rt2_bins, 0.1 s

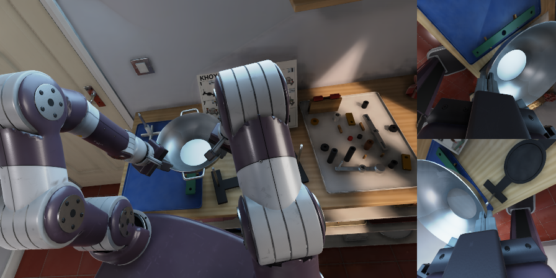R 400 73 268, 3 33 -94, -12 -94 -33, 4. L 307 232 269, 29 -10 -95, 88 -37 31, 6. Base. Camera 29 -152 937, 49 34 -80, 35 -92 -18

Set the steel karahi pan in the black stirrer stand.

0 132 112 128 128 128 130 255 132 111 128 128 129 130 255 128 128 128
